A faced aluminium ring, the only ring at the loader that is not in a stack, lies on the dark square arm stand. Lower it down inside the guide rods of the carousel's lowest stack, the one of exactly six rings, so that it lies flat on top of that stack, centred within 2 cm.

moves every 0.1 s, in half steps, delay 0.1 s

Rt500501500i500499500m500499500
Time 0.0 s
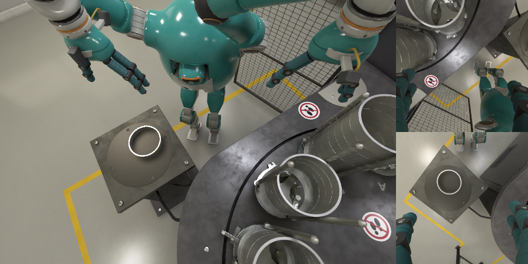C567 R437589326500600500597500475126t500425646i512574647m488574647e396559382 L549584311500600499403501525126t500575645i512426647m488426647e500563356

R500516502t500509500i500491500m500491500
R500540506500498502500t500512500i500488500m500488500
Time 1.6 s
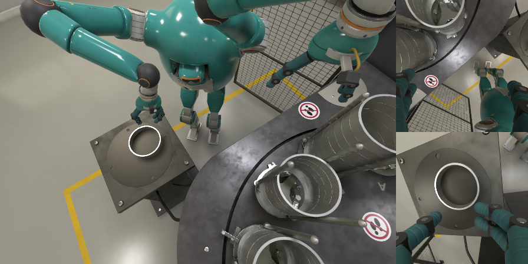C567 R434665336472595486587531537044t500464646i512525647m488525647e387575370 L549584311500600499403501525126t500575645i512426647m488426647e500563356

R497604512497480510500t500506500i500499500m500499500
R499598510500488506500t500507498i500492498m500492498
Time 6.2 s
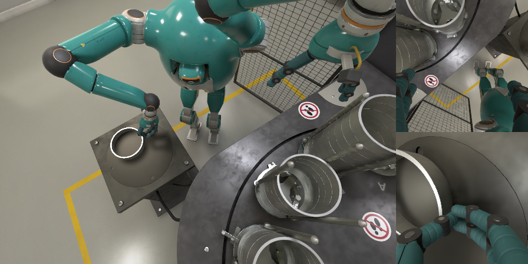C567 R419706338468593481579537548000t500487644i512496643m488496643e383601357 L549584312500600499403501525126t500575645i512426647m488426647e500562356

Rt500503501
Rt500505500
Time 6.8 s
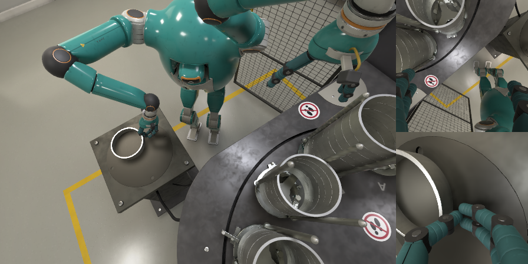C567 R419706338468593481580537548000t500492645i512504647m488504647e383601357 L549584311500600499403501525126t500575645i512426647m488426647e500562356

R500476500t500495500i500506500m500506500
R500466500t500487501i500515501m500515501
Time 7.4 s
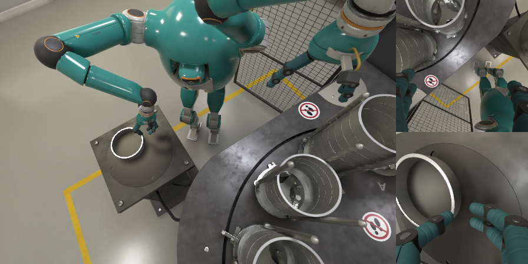C567 R418697338469593480580537548025t500478645i512520646m488520646e381595361 L549584311500600499403501525126t500575645i512426647m488426647e500562356

R468494500
R470510500
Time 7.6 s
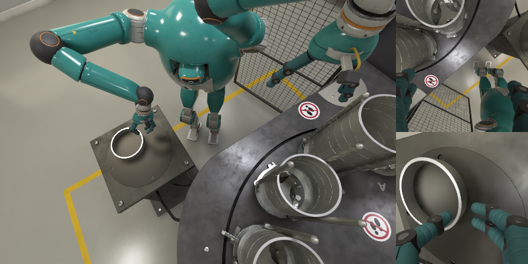C567 R415695338468593480580537548027t500477645i512521646m488521646e378593364 L549584311500600499403501525126t500575645i512426647m488426647e500562356

R478526502
R488534499
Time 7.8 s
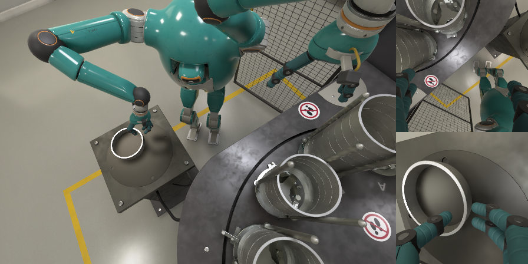C567 R412697338469593481580537548027t500477645i512522646m488522646e376593365 L549584311500600500403501525126t500575645i512426647m488426647e500562356

R496538500
R500536500
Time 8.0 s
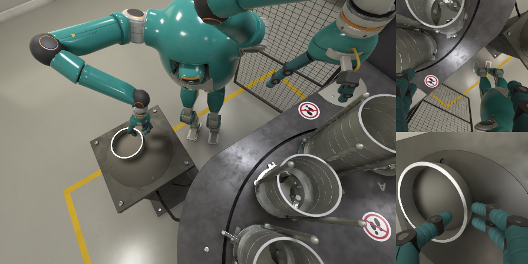C567 R411700338468593481579537548028t500477645i512522646m488522646e375596365 L549584311500600499403501525126t500575645i512426647m488426647e500562356

R500532500
R500522500
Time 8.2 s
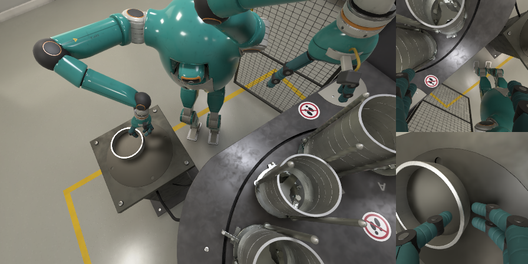C567 R411704338468593481580537548028t500477645i512522646m488522646e375599363 L549584311500600499403501525126t500575645i512426647m488426647e500562356

hold
R500502500
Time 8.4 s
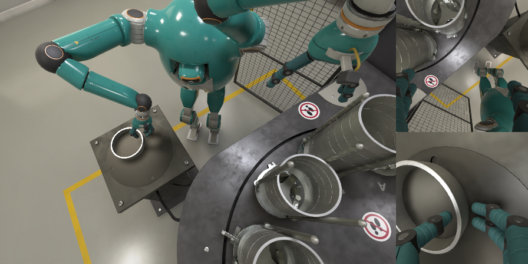C567 R411706338468593481579537548028t500477645i512522646m488522646e376601362 L549584311500600499403501525126t500575645i512426647m488426647e500562356

Rt500504500i500496500m500496500
Ri500495500m500495500
Rt500504500
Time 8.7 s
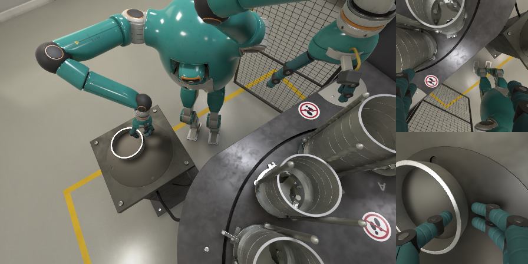C567 R411706338468593481579537548026t500478645i512521646m488521646e376601362 L549584311500600499403501525126t500575645i512426647m488426647e500562356

Rt500504500i500495500m500495500
Rt500504500i500495500m500495500
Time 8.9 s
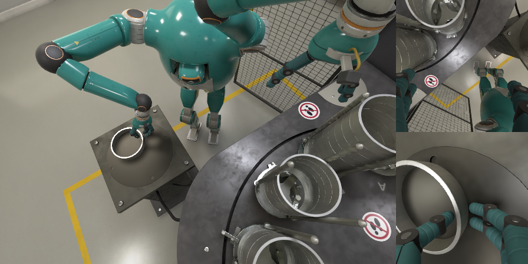C567 R411706338468593481579537548020t500481645i512518646m488518646e376601362 L549584311500600499403501525126t500575645i512426647m488426647e500562356

Rt500504500i500495500m500495500
Rt500504500i500495500m500495500
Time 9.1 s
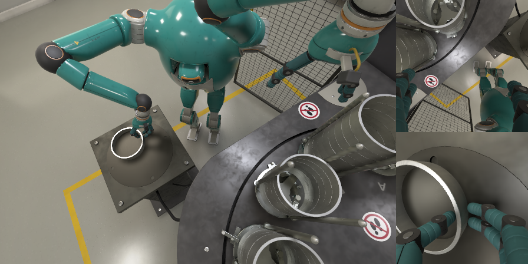C567 R411706338468593481579537548015t500483645i512515647m488515647e376601362 L549584311500600499403501525126t500575645i512426647m488426647e500562356

Rt500504500i500495500m500495500
Rt500504500i500495500m500495500
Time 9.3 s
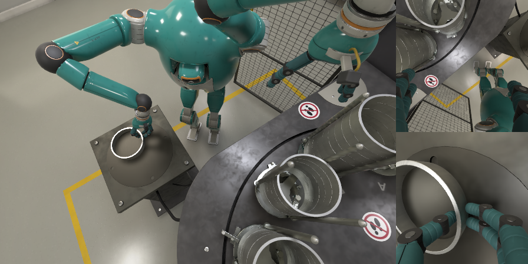C567 R411706338468593481579537548010t500486645i512512647m488512647e376601362 L549584311500600499403501525126t500575645i512426647m488426647e500562356

Rt500504500i500495500m500500499
Ri500499500m500501500
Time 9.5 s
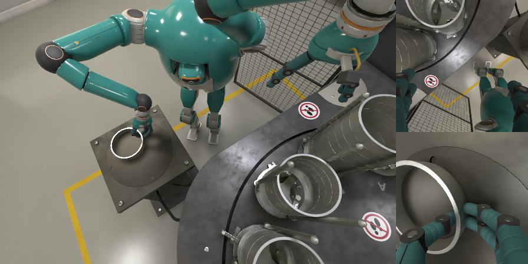C567 R411706338468593481580537548005t500488645i512510647m488510647e376601362 L549584311500600499403501525126t500575645i512426647m488426647e500562356

Rt500509496i500493497m500492497
Rt500517491i500485493m500484494
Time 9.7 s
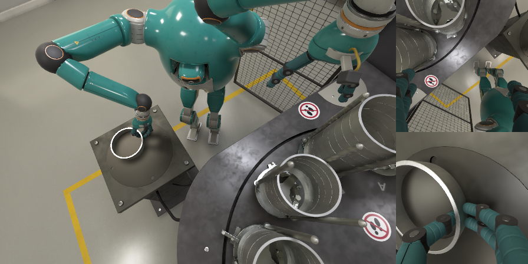C567 R411706338468593481580537548004t500489646i512509647m488511647e376601362 L549584311500600499403501525126t500575645i512426647m488426647e500562356

Rt500524485i500479489m500479490
Rt500523486m500481491
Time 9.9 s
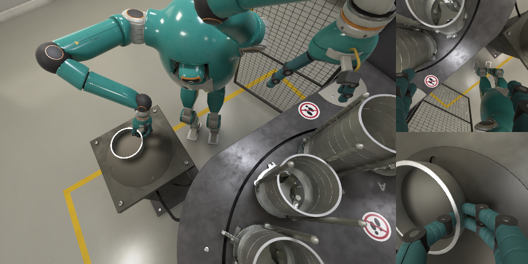C567 R411706338469593481580537548000t500490645i512507646m488508646e376602362 L549584311500600500403501525126t500575645i512426647m488426647e500562356

Rt500524486
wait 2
R502478500 Lt500492500i500509500m500509500
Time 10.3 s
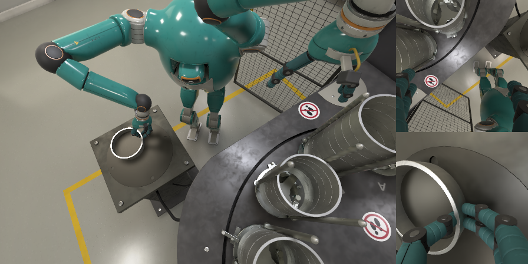C567 R411706338469593481580537548000t500491645i512507646m488508646e375602362 L549584311500600499403501525126t500575645i512426647m488426647e500562356

R504454498 Lt500488500i500512500m500512500
R512432497 Lt500489500i500511500m500511500
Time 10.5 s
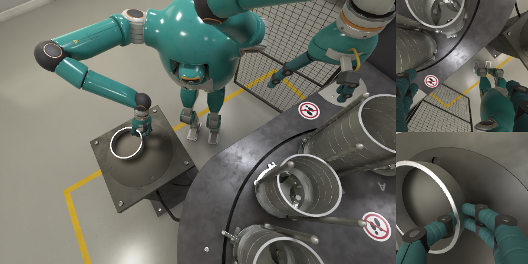C567 R411703338469593481580536548000t500491645i512507646m488508646e375601363 L549584311500600500403501525122t500571646i512431647m488431647e500562356

R520420498500496502500 Lt500491500i500511500m500511500
R533412495500488502500 Lt500493500i500511500m500511500
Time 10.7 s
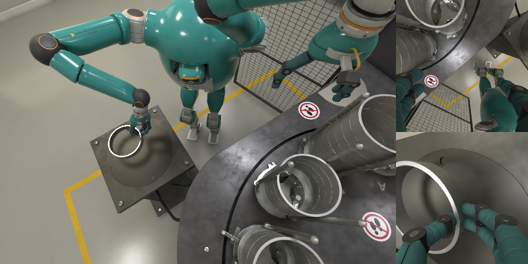C567 R413696338469593481580536548000t500491645i512507646m488508646e375596365 L549584311500600499403501525108t500563646i512438647m488438647e500562356

R542412495500478502500e517444519 Lt500494500i500511500m500511500
R548424496500470502500e521446516 L492502497500498500500t500494500i500511500m500511500
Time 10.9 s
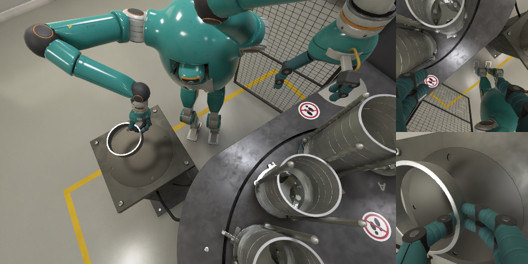C567 R417686337470593479577537553000t500491645i512507646m488508646e375591368 L549584311500600500403501525096t500559646i512446647m488446647e500562356

R548436498500466502500 L484504495500496502500t500494500i500511500m500511500e496502504
R548442496500462500500 L479504492500490506500t500493500i500511500m500511500e497496510
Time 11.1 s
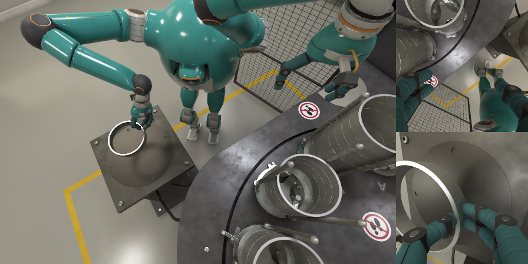C567 R422678337473593475570537562000t500490645i512507646m488508646e377585370 L548585311500600500403500524086t500555646i512452647m488452647e500563355

R546446496500462500500 L477506490499484508500t500492500i500511500m500511500e499494510
R545446493498462500500 L477506490497482510500t500491500i500512500m500512500e499494510
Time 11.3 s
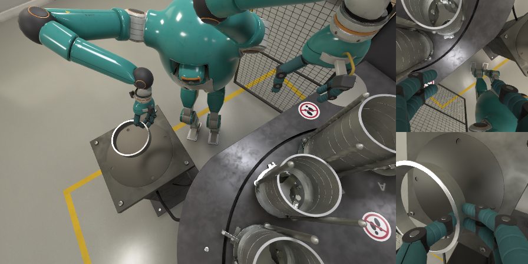C567 R427672336477593472560536571000t500490645i512507646m488508646e379581371 L545585310498600499402498519076t500551646i512458647m488458647e499563356

R545448491498462500500 L479506492497480510500t500491500i500512500m500512500e499494508
R545446489500462502500 L479506492499478510500t500491500i500512500m500512500e499496508
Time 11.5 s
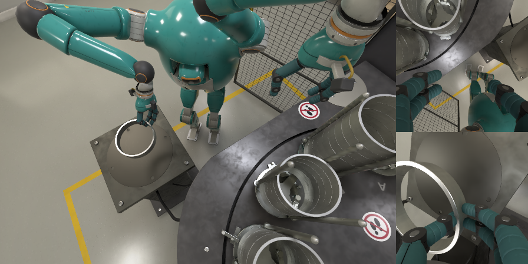C567 R432667336481593469549537579000t500491645i512507646m488508646e380578373 L543586309494600498401494512063t500546646i512465647m488465647e499562357

R543446487500464502500 L479506492499478510500t500491500i500511500m500511500e500496506
R541448487500464500500 L479508490499480510500t500489500i500506500m500506500e498498504
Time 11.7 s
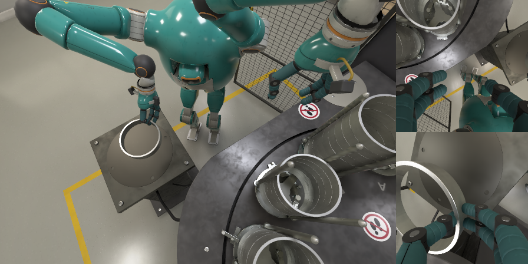C567 R437661334485593467538537585000t500491645i512507646m488508646e381576374 L540586308491600497400491504051t500540646i512472647m488472647e499561358

R541446485498462500500 L479504492497480512500t500488500i500505500m500505500e496498504
R541446483498462500500 L479504492497480512500t500487500e496500504
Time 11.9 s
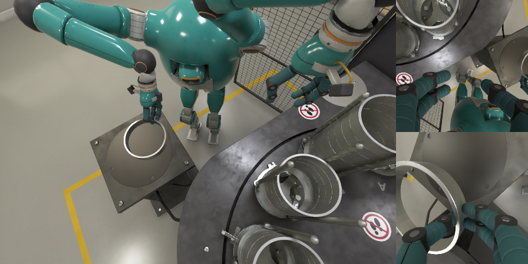C567 R442655333490593465526536590000t500490645i512507646m488508646e381574375 L538587307487599496401487497041t500534646i512476647m488476647e499561359

R541446483498462500500 L479506492499480510500t500496499i500505499m500505499e494502504
R540446479500462500500 L479508492499480510500t500490496i500509497m500509497e492504503
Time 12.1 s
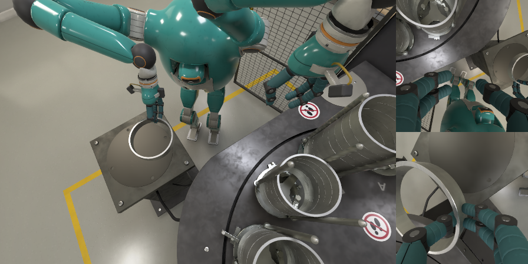C567 R446650331495593464513537592000t500490645i512507646m488508646e382573376 L535588306483598494402483489031t500526646i512478647m488478647e498561359

R540444477498462500500 L479506492499480510500t500497500i500499500m500499500e492504503
R540448477498462500500 L479506492499480510500i500497501m500497501
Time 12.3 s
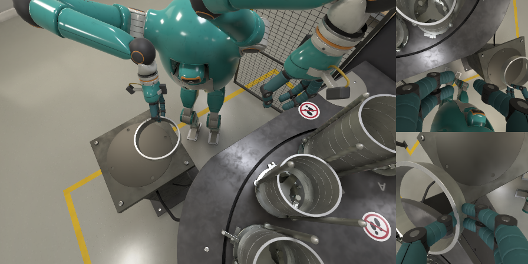C567 R451644328500593464499536593000t500491645i512507646m488508646e383572376 L533588305480598492404479482023t500523644i512483645m488483645e497561360

R540446473498462500500 L479504492497478510500
R540446471500462498500 L481506492497478510500
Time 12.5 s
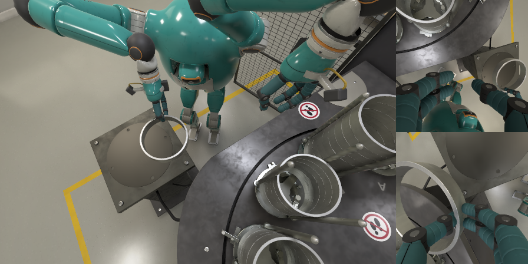C567 R456638326505593464486537592000t500490645i512507646m488508646e384572376 L530589304477597490406475475026t500523646i512480647m488480647e497562360

R540446471498462498500 L479506492499480510500i500499500m500499500
R541446469498462500500 L479506492499480512500
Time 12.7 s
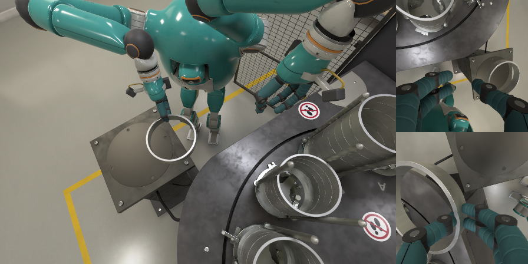C567 R460632323511593465473536589000t500490645i512507646m488507646e385572374 L528590303475596487410472467027t500523646i512479647m488479647e495563360

R543446465498462500500 L479506492499480510500
R545446463498462500500 L479506492499482510500
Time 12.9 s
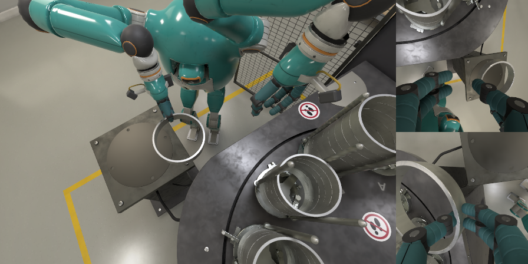C567 R464626319516593467461536585000t500490645i512507646m488507646e387572372 L526590303471595485414468461027t500523646i512479647m488479647e494564360

R549444464498464498500 L477506492497484508500
R559438462498470498500 L479506492498488506500e487504509
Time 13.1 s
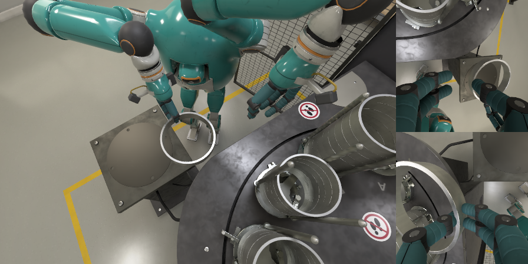C567 R470621315520593470449536578000t500490645i512507646m488507646e391573369 L523591302469594483418465455027t500523646i512478647m488478647e492565360

R565438463498476500500 L482504495
R569442469498486500500 L492502497500498502500
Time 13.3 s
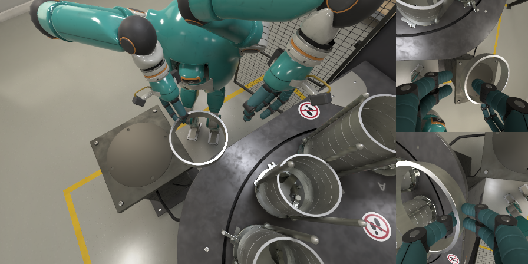C567 R476614311523593472442537573000t500490645i512507646m488507646e397573365 L521591301468593481420463453027t500523646i512478647m488478647e491566361

R564452477
R552460482
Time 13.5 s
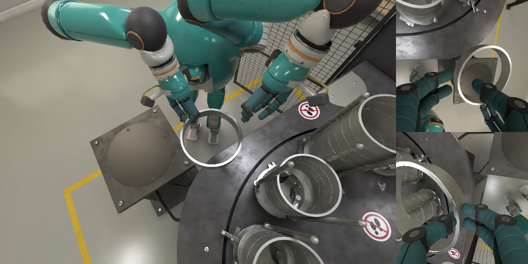C567 R483608308524593473439536570000t500490645i512507646m488507646e406572363 L520592300468593481420463452027t500523646i512478647m488478647e490566361

R539470487
R521484494
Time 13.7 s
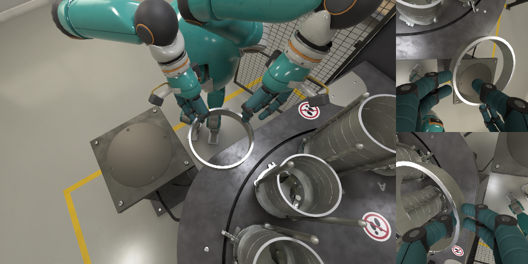C567 R489605306524593473439536570000t500490645i512507646m488507646e413571362 L520592300468593481421463452027t500523646i512478647m488478647e490566361

R506496496498500498500
hold
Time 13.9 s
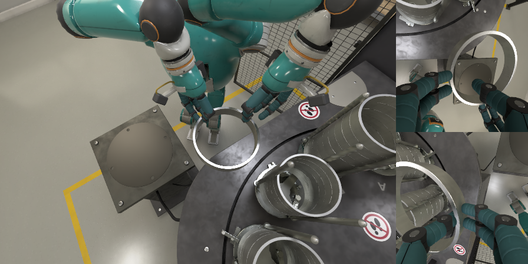C567 R490603306524593473439536570000t500490645i512507646m488507646e417571361 L520592300468593481420463452027t500523646i512478647m488478647e490566361

hold
R500498502 L500518502
